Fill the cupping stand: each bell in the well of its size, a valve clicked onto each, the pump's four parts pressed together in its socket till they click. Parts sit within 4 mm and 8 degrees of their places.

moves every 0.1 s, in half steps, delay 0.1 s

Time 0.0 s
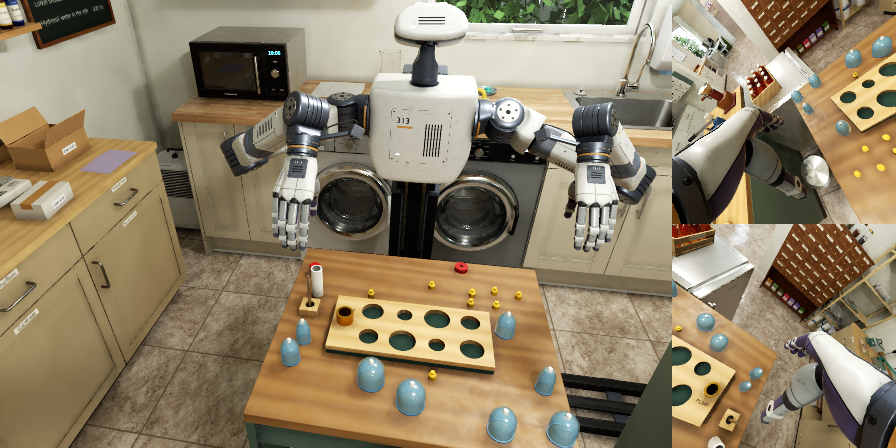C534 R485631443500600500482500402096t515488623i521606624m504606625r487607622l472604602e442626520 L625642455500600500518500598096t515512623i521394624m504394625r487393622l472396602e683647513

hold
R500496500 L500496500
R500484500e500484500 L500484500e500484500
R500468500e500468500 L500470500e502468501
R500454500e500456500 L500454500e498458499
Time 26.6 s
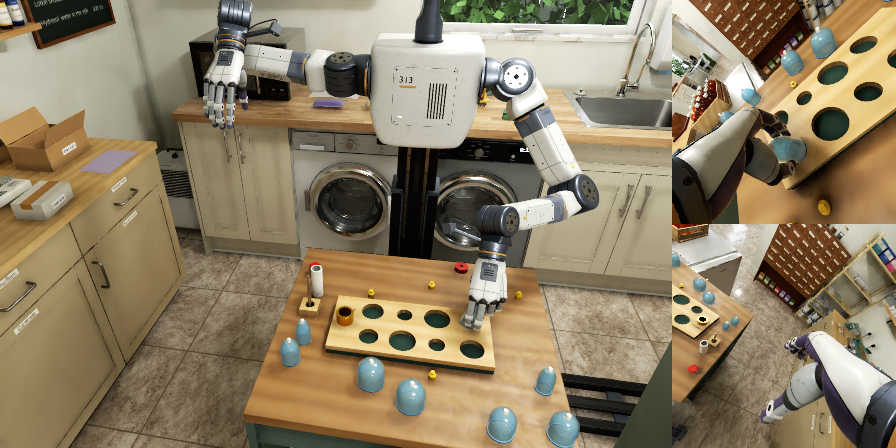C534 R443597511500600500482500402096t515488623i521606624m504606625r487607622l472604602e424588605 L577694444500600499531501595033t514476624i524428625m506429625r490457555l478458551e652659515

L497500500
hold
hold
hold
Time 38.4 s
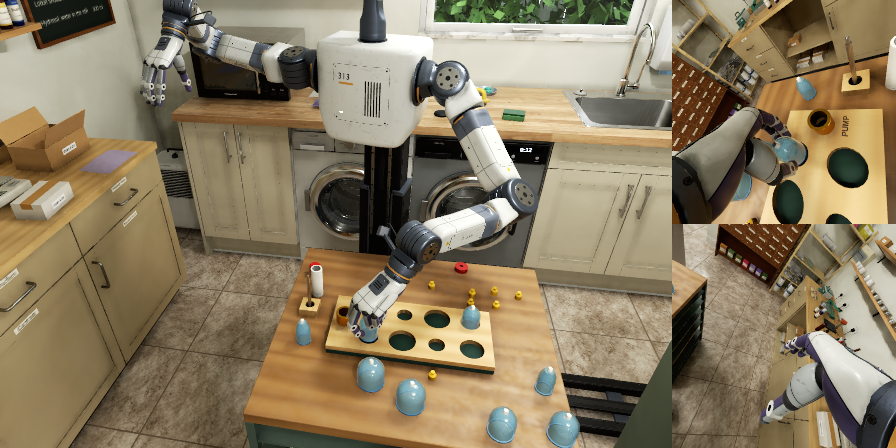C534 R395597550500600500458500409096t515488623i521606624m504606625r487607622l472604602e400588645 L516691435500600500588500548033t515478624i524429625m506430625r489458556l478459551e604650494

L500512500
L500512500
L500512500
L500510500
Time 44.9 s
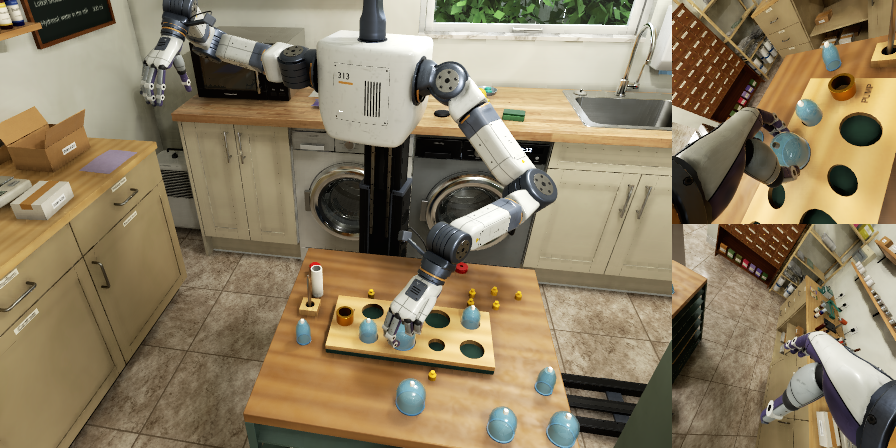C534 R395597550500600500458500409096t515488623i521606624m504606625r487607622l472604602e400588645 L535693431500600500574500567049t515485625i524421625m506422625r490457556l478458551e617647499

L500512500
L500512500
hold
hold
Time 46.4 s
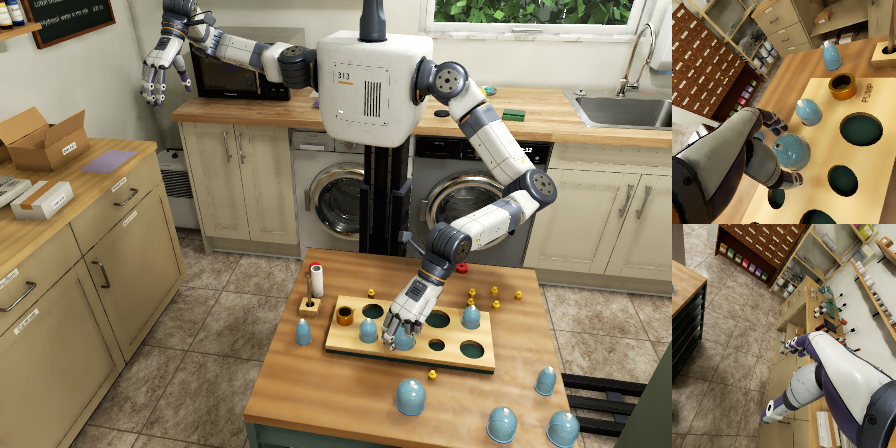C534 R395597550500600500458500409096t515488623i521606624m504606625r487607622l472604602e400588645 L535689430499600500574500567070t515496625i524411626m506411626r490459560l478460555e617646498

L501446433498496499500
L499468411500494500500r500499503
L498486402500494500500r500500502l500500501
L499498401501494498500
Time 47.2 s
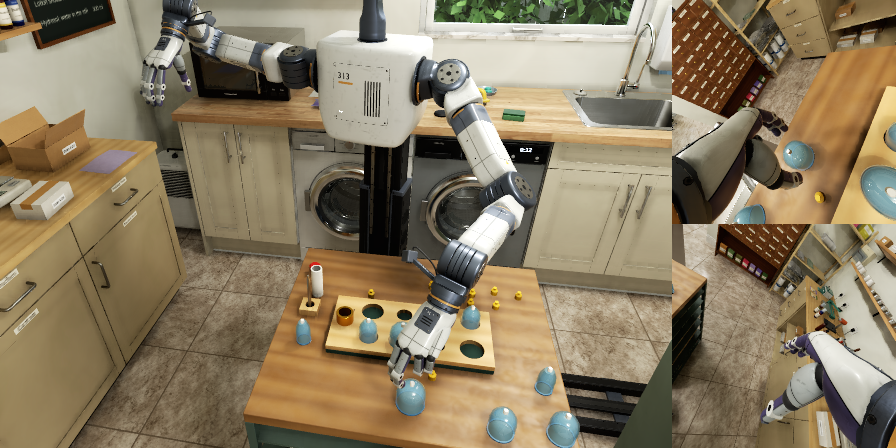C534 R395597550500600500458500409096t515488623i521606624m504606625r487607622l472604602e400588645 L535683397500600501570499572069t515495625i524412626m506411626r490459565l478460559e595639482

hold
hold
hold
hold
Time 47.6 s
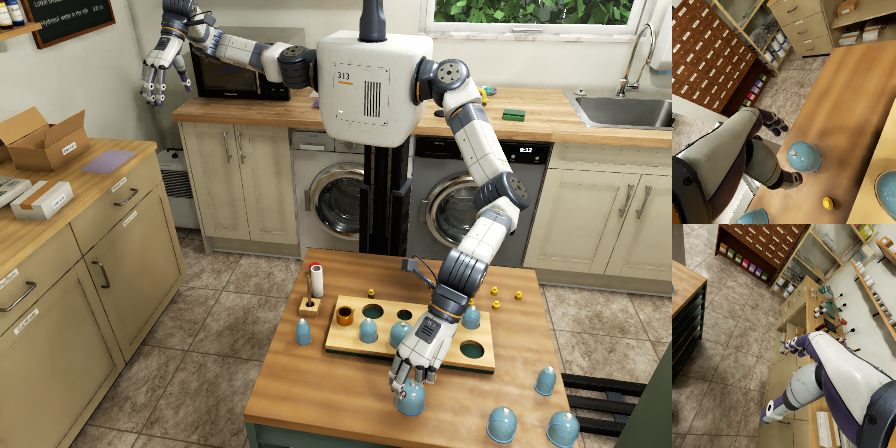C534 R395597550500600500458500409096t515488623i521606624m504606625r487607622l472604602e400588645 L535684396500600500570500572069t515495625i524412626m506411626r490460566l479461559e594639482

hold
L500528500
L500556500
L502568501
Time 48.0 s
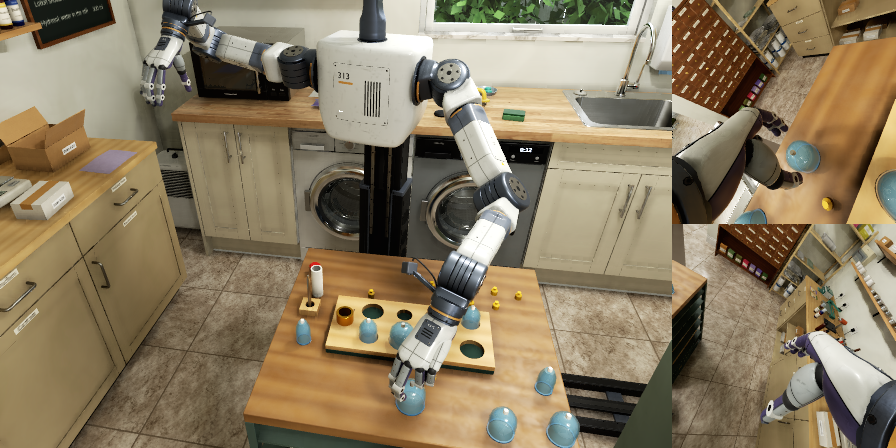C534 R395597550500600500458500409096t515488623i521606624m504606625r487607622l472604602e400588645 L535690396501600500570500572069t515495625i524412626m506411626r490460566l479461559e593641483

L501556498499500502500
L500534500
L500510500
hold
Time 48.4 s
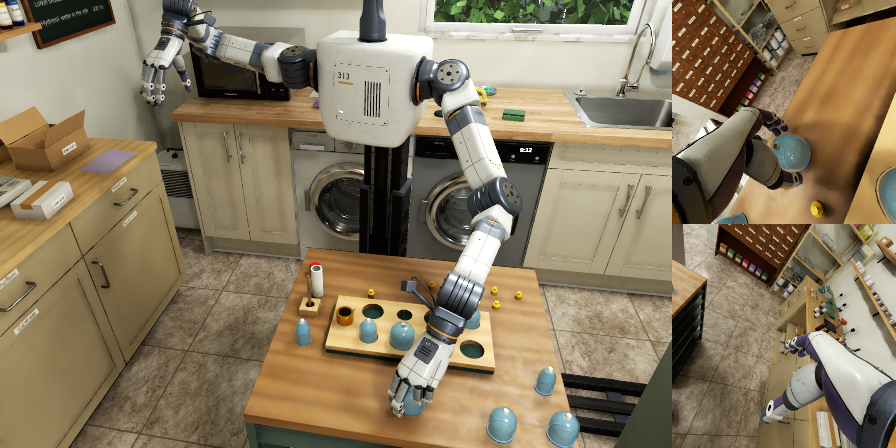C534 R395597550500600500458500409096t515488623i521606624m504606625r487607622l472604602e400588645 L535697396500600500570500572069t515495625i524412626m506411626r490460566l479461559e591643484

hold
hold
L500504500t500495500i499504500m500506500
L502506501t500489500i499510500m500512500
L500504503i500510500m500512500
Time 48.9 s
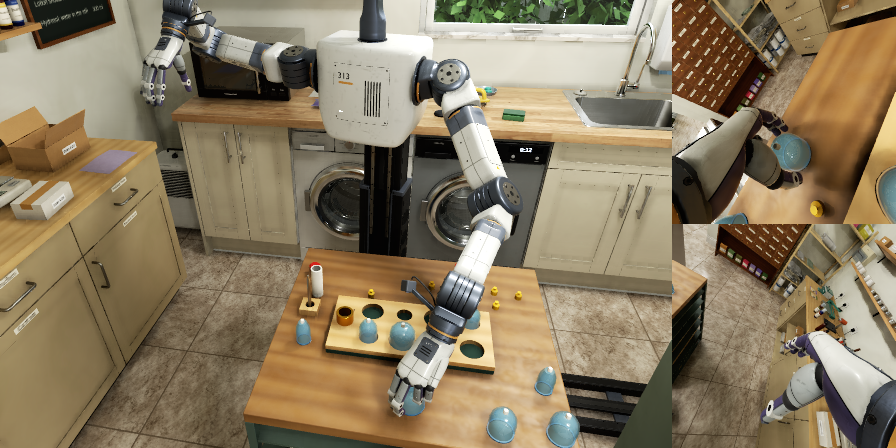C534 R395597550500600500458500409096t515488623i521606624m504606625r487607622l472604602e400588645 L535698396500600500570500572063t515493625i524414626m506414626r490460566l479461559e591643484

Lt500490500i500510500m500511500
Lt500497499i500501499m500502499
Lt501483498i499506499m500506498r500499498l500500498
Lt502471494i499511498m500512496r500500497
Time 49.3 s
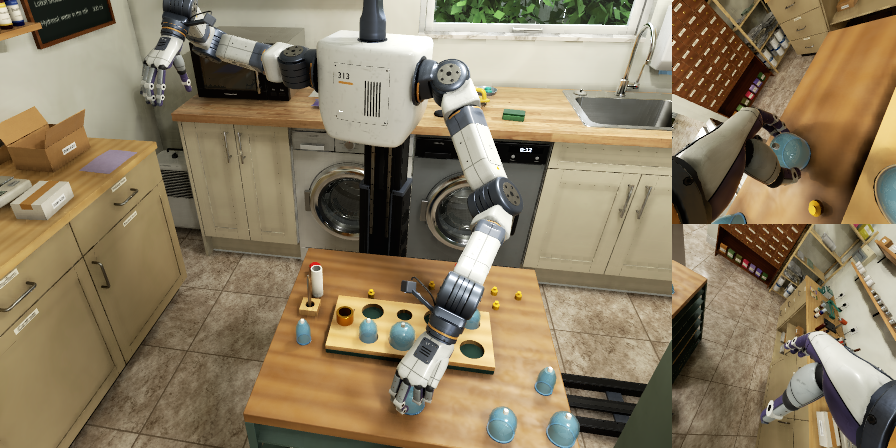C534 R395597550500600500458500409096t515488623i521606624m504606625r487607622l472604602e400588645 L535698396500600500570500572052t515488625i524421626m506422626r490460566l479461559e591644484

L500494500t502469493i499514498m500515496r500500497l501500497
L502468501t502468492i499518497m500518495r500500497
L504440508i498518497r500500497l501499498
L513422529500498500500r500500497l500500498
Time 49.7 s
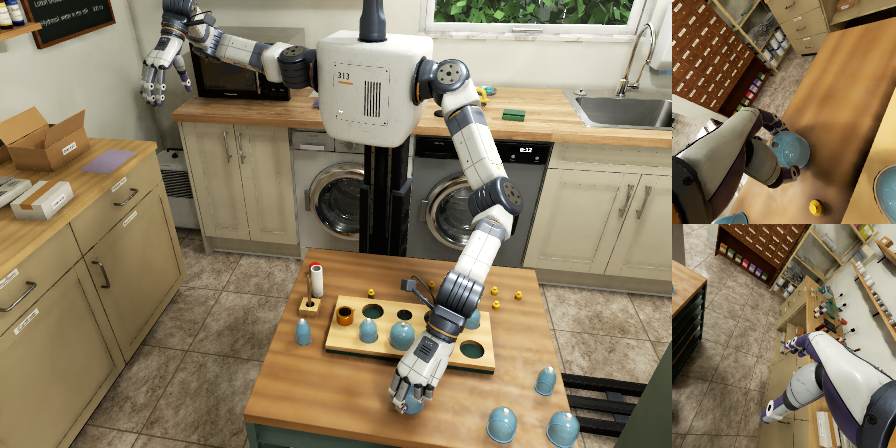C534 R395598549500600500458500409096t515488623i521606624m504606625r487607622l472604602e400588645 L535694396500600500570500572049t515485624i524421625m506422625r490460562l479461556e594642484

L522426555500496500500r500500497l500500498
L535448581502496501500
L540472596502496501500t503468492r500499497l500499498
L542488603503496500500e597492555
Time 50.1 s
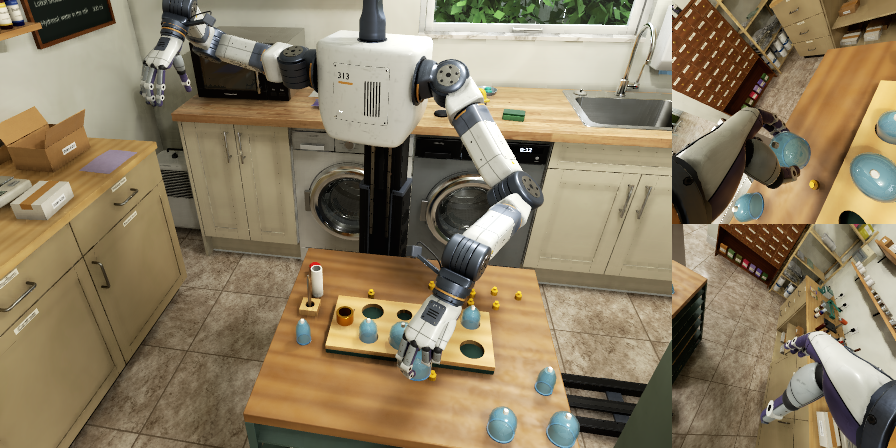C534 R395598550500600500458500409096t515488623i521606624m504606625r487607622l472604602e400588645 L541681409500600499568501573049t515486624i524421625m506422625r490460559l479460554e611642491

L542494603503496500500e595480555
L543494605503496500500t502468492r500499499l500499499
L541496604502496501500
L541508601502494501500
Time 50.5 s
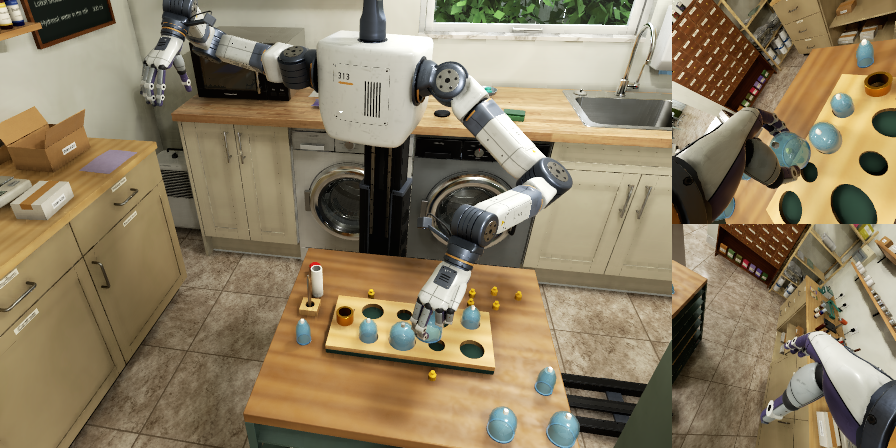C534 R395597549500600500458500409096t515488623i521606624m504606625r487607622l472604602e400588645 L549679430500600499565500576049t516486624i524421625m506422625r490459557l478459552e630637503

L539524594r500499499l500499499
L528546567503498500500
L515558536503498500500
L504542511
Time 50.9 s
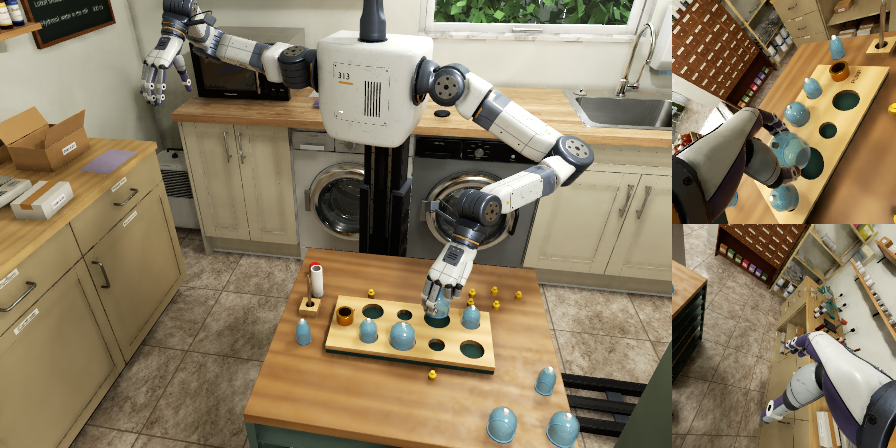C534 R396597550500600500458500409096t515488623i521606624m504606625r487607622l472604602e400588645 L556685447500600500563500577049t516486624i524421625m506422625r490458556l478458551e640632512

hold
hold
L502500501
hold
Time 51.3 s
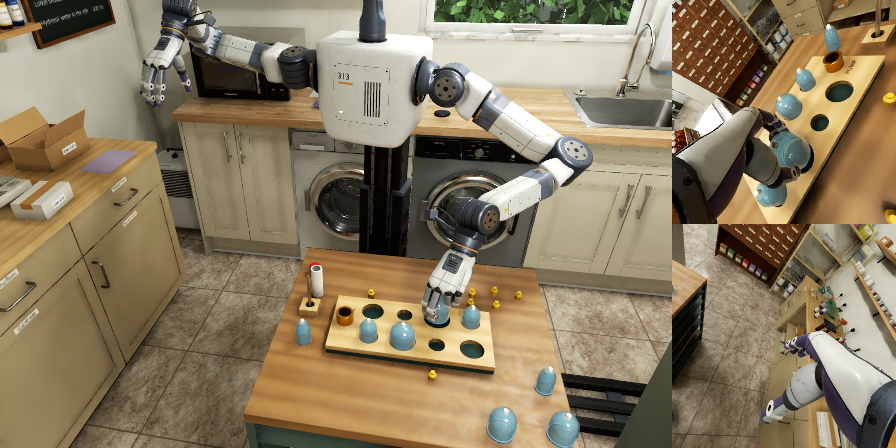C534 R395598550500600500458500409096t515488623i521606624m504606625r487607622l472604602e400588645 L556689447500600500563500578049t516486624i524421625m506422625r490458556l478458551e640632513

L502504501
L502508501
L503512503
L503512503
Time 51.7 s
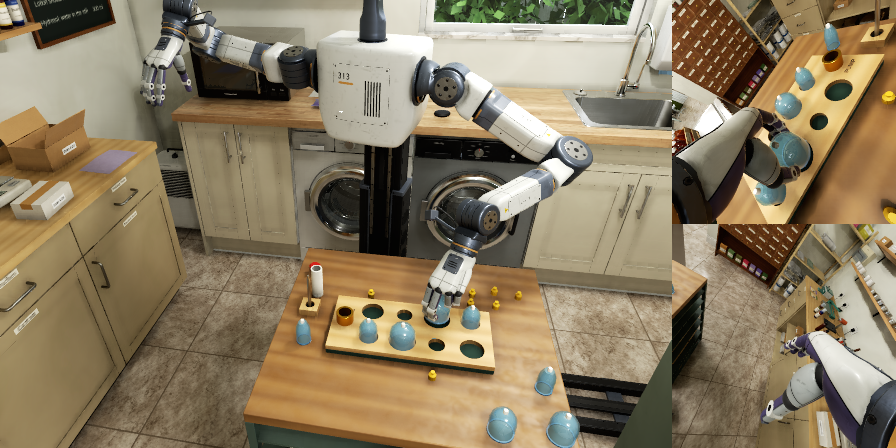C534 R395597550500600500458500409096t515488623i521606624m504606625r487607622l472604602e400588645 L557690448500600501563500578049t516486624i524421625m506422625r490458556l478458551e640632513

L502510501
L500510500
L500512500
L500514500
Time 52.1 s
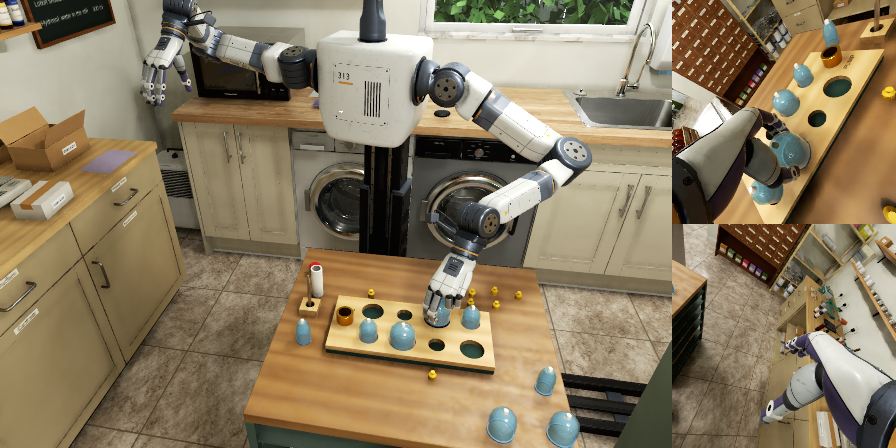C534 R395597550500600500458500409096t515488623i521606624m504606625r487607622l472604602e400588645 L557692448500600500563500578049t516486624i524421625m506422625r490458556l478458551e640633514

L500512500
L500512500
L502508501
hold
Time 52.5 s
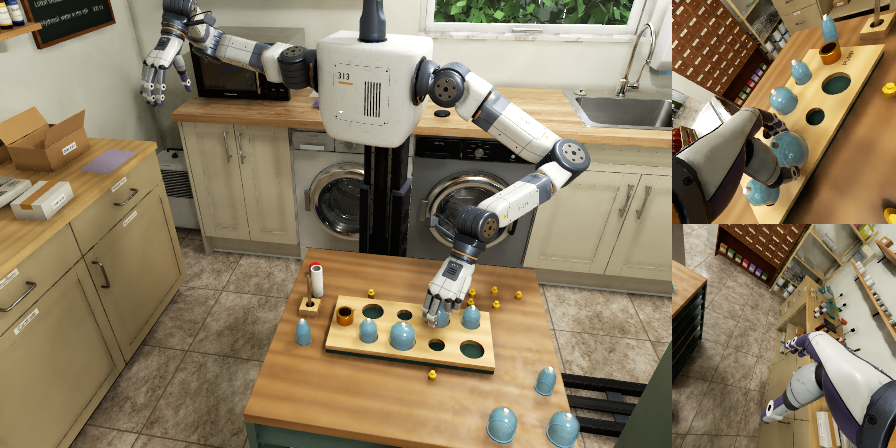C534 R395597550500600500458500409096t515488623i521606624m504606625r487607622l472604602e400588645 L557695448500600501563500578049t516486624i524421625m506422625r490458556l478458551e639635514

L500500500
hold
Lt501471493i498516497m499516495r499499500
Lt500487498i499507499m500507498
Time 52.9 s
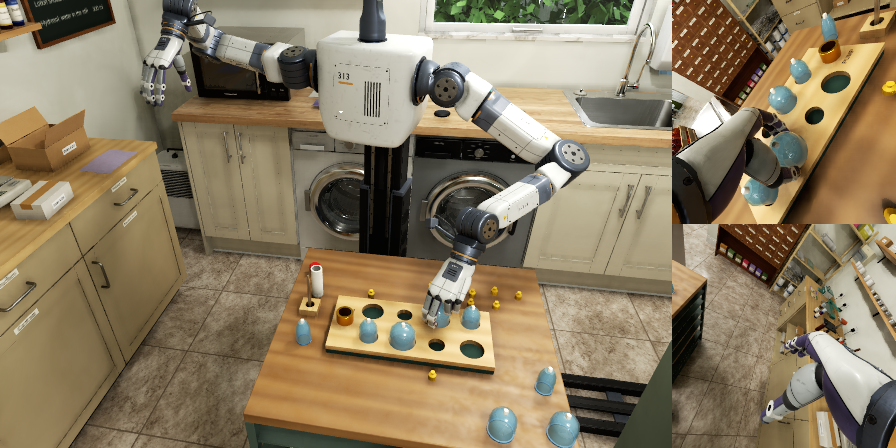C534 R395597550500600500458500409096t515488623i521606624m504606625r487607622l472604602e400588645 L557695448500600500563500578049t515486624i524421625m506422625r490457556l478458551e640635514

L500498500t500501500i500499500m500499500r500501500
Lt500502500i500497500m501497500r501501500
Lt500504500i500495500m500496500
Lt500508500i500491500m500491500r500501502l500501501
L500498500t500506500i500494500m500493500r500501506l501503503
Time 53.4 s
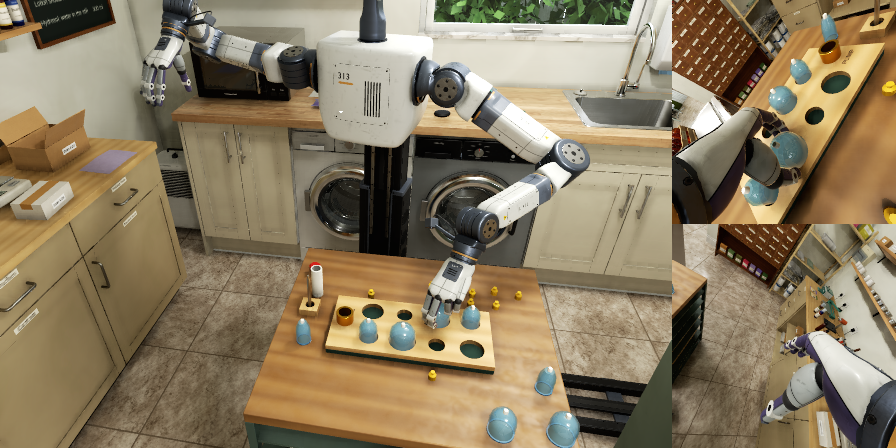C534 R395597550500600500458500409096t515488623i521606624m504606625r487607622l472604602e400588645 L557695448500600501563500578061t515491624i524415626m506417625r491458556l478458551e640634514

L503476497t500503500i500498500m500496500l501502506
L505446491t500499500l501501504
L520434470498492499500r499500502l500500502
L536442444500480500500r499500502l500500502
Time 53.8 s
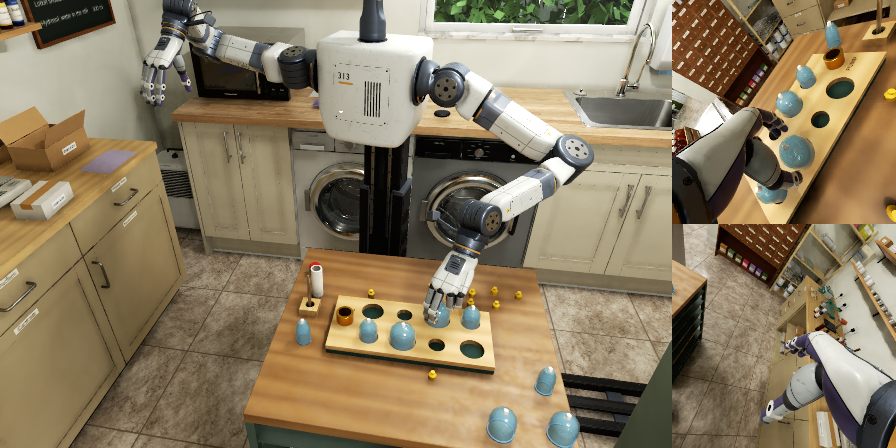C534 R395597550500600500458500409096t515488623i521606624m504606625r487607622l472604602e400588645 L559686445500600500561500579066t515494624i524413626m506413625r490459562l479460556e641630512

L548462423500470500500
L553482414500468500500r500500502
L556498411500468500500r500500502l500500502
L558500411500468500500
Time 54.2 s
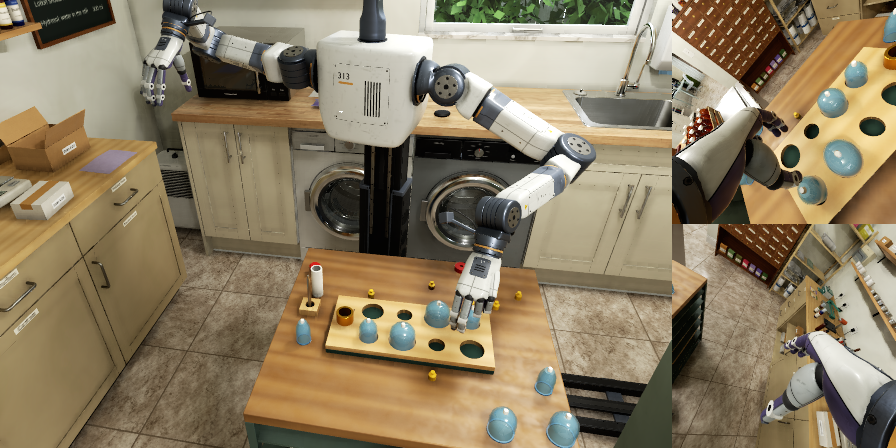C534 R395597550500600500458500409096t515488623i521606624m504606625r487607622l472604602e400588645 L570681428500600500543500590066t515493624i524413626m506413625r490459565l478460558e639630509

L558500411498468499500
L556500414498468499500r500501501
L556500411498466499500
L557500409498466499500
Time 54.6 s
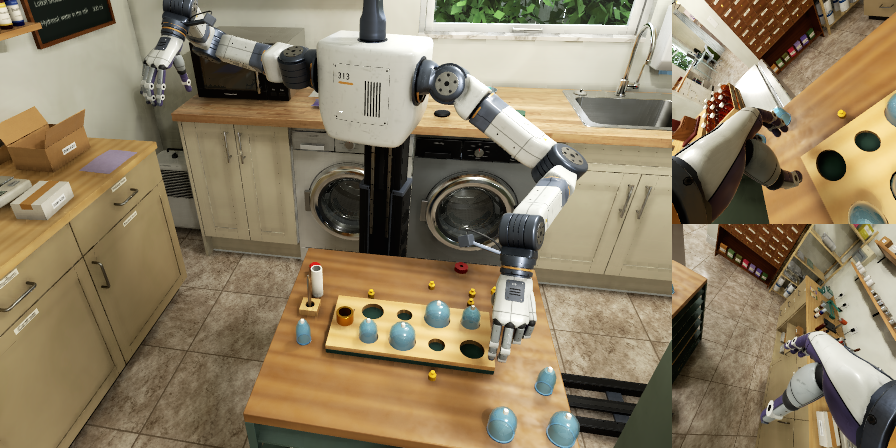C534 R395597550500600500458500409096t515488623i521606624m504606625r487607622l472604602e400588645 L582681410500600500520500598066t515493624i524413626m506413625r490460566l478460559e632634503

L557500409498468499500
L557500409498468499500
L557500409498468499500
L556502411498468499500
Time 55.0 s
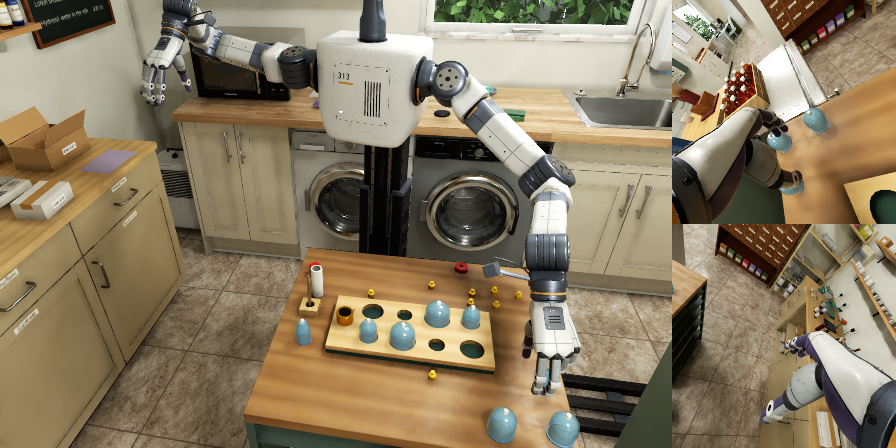C534 R395597550500600500458500409096t515488623i521606624m504606625r487607622l472604602e400588645 L594681391499600501497499600066t515493624i524413626m506413625r490460566l478460559e620636493

L548510423498474499500
L540518439498484499500
L525516461
L510508485498498496500
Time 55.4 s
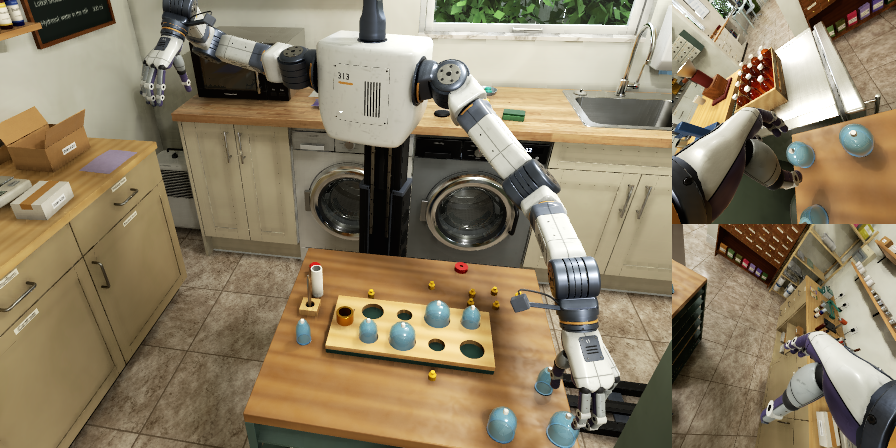C534 R395598549500600500458500409096t515488623i521606624m504606625r487607622l472604602e400588645 L602683378499600501484499599066t515493624i524413626m506413625r490460566l478460559e609633484

hold
hold
hold
hold
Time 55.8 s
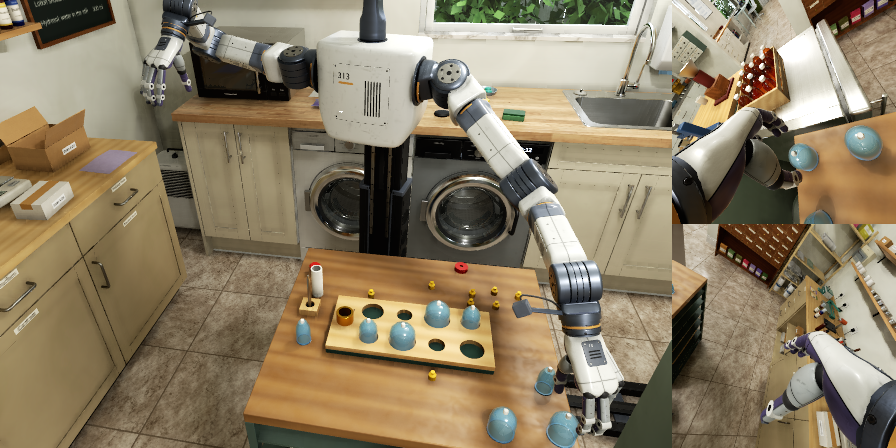C534 R395597550500600500458500409096t515488623i521606624m504606625r487607622l472604602e400588645 L602684378500600500484500599066t515493624i524413626m506413625r490460566l478460559e608633484

L500530500t500498500m500501500
L502558501t500490500i500504500m500505499r500500499l501500499
L500570503t500498500i500503500m500503500r500499500l501501500
L500558500t500489500i500506500m500506500r500500499l501500499
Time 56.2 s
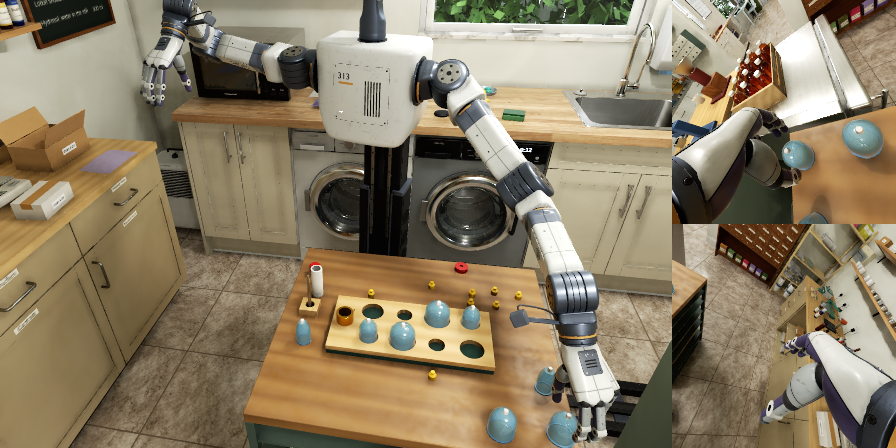C534 R395597550500600500458500409096t515488623i521606624m504606625r487607622l472604602e400588645 L602693378500600500484500599057t515488624i524416626m506416625r490460566l479461559e605635484

L500534500t500503500i500501500m500499500r500500501l500500501
Li500499500m500499500
hold
L500500500
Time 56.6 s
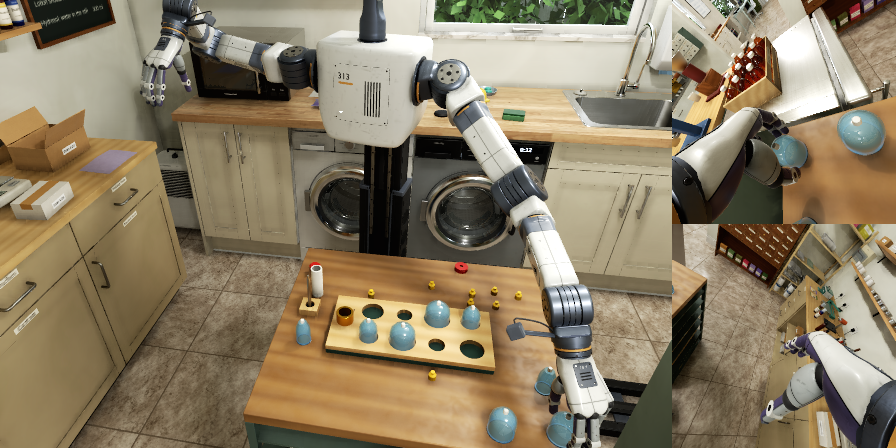C534 R395597550500600500458500409096t515488623i521606624m504606625r487607622l472604602e400588645 L602697378500600500484500599059t515490624i524416626m506416625r490460567l479461560e603636483

Lr500500499
hold
Lt500494500i500506500m500506500
L500502500t500488500i500512500m500512500
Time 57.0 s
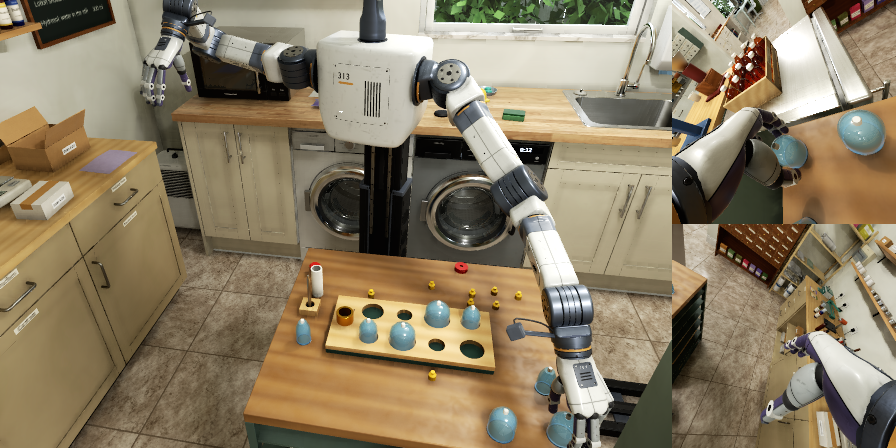C534 R395597550500600500458500409096t515488623i521606624m504606625r487607622l472604602e400588645 L602697377500600500484500599057t515489624i524417626m506417625r490460566l479461560e603636483

L498504499t500488500i500512500m500512500
Lt500490500m500507500
Lt501490498i499504499m500503498r500500499l500500499
Lt502478495i499509498m500508497r500500497l500500497
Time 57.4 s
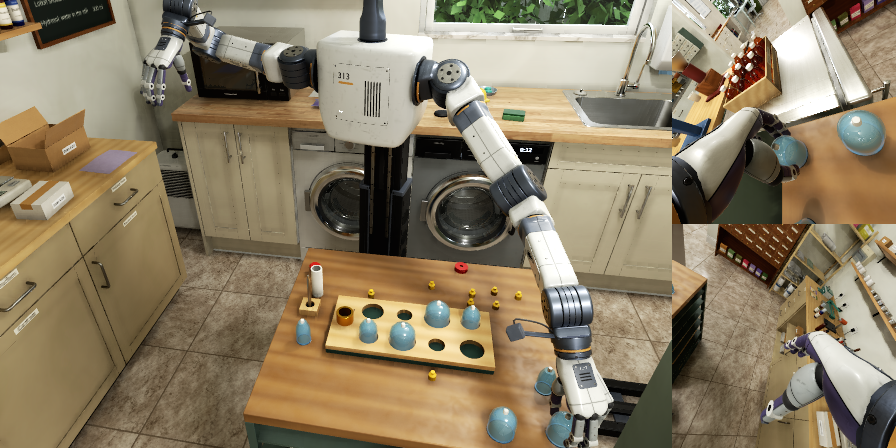C534 R395597550500600500458500409096t515488623i521606624m504606625r487607622l472604602e400588645 L602698377500600500484500599043t515482624i524424626m506425625r490460565l478461559e603636483

Lt503469491i498514496m500513495l501500497
Lr500500497
L499496502t503469491i498518496m499516495r500500497l501499498
L493476512l501500498
L484456526499500502500r500500497l500500498
